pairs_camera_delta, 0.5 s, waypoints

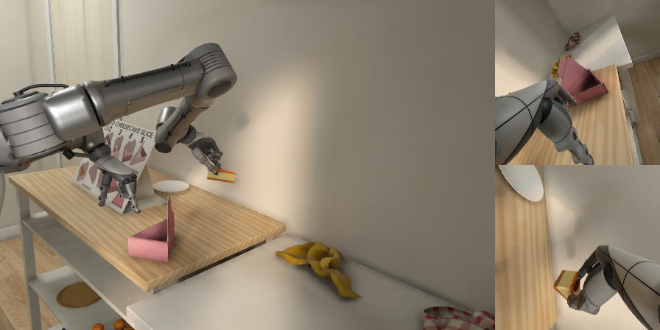R -104 15 1306, 58 81 5, 26 -25 93, 17, tips 14 26 134, 17 70 135, 7 48 70, -11 46 61. L -371 119 1112, -6 96 27, -98 -11 19, 71, tips 9 10 133, 17 -107 136, 6 -47 81, -11 -43 72. Base. Camera 527, 6 -96 -27

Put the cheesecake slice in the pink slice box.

R: position x=-44 y=-29 z=-69 rotation rx=+2.0 ry=-33.0 rz=-9.1 grip=-15 thumb thumb_x=+1 thumb_y=+7 thumb_z=-1 index index_x=+1 index_y=-6 index_z=-1 middle middle_x=+0 middle_y=-1 middle_z=+1 ring ring_x=+0 ring_y=+0 ring_z=+0 | L: position x=+0 y=+0 z=+0 grip=-1 thumb thumb_x=+0 thumb_y=-1 thumb_z=+0 index index_x=+0 index_y=-5 index_z=-2 middle middle_x=+0 middle_y=+0 middle_z=+0 ring ring_x=+0 ring_y=+0 ring_z=+0 | base forward=+0 left=+0 turn_left=+0.0
